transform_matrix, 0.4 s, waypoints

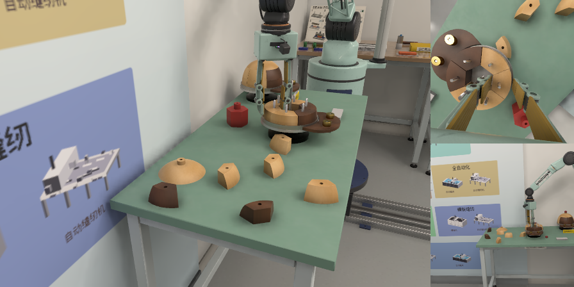R 781 -354 111, 0 0 -100, 23 -97 0, 60. Base. Camera 1923 -397 512, -90 -12 -43, -12 99 -2
matrix: 0.974 0.225 0.001 0.781 0.225 -0.974 0.000 -0.354 0.001 0.001 -1.000 0.111; gripper: 0.060
base: 0.000 0.000 0.000

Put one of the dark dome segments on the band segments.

matrix: 0.973 0.229 0.012 0.789 0.229 -0.973 0.003 -0.355 0.012 0.000 -1.000 0.218
